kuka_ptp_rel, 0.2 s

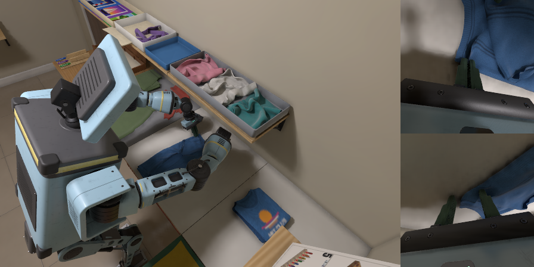R joints 98 14 -86 44 97 -65 -41, 656 -104 780, 5 37 -93, -91 40 11, 46. L joints 99 5 -91 37 100 -61 -64, 659 33 779, 7 -37 -92, -100 0 -8, 3. Torso joints 416. Base. Camera 66 -659 1831, 44 49 -75, 77 -64 3

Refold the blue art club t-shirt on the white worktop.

R: PTP_REL {A1 -0.03, A2 -0.21, A3 0.05, A4 -0.47, A5 0.06, A6 -0.04, A7 -0.29}
L: GRIP(1.3)
